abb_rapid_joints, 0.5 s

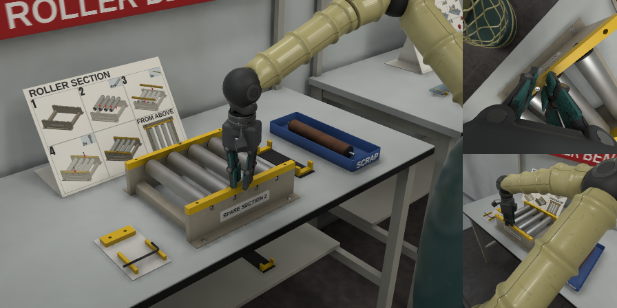R joints 128 20 63 109 -58 -69 -35, 626 65 118, 0 0 -100, 94 33 0, 18. Torso joints 506. Camera -59 959 783, 55 -69 -47, -78 -62 -1
MoveAbsJ [128.3,19.6,62.8,108.9,-58.2,-69.3,-34.5], vmax, fine, tool0;
g_MoveTo 17.8;
Set_torso [506.0];

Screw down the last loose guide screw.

MoveAbsJ [121.0,23.9,71.8,110.4,-64.7,-76.8,-92.9], vmax, fine, tool0;
g_MoveTo 17.2;
Set_torso [504.9];
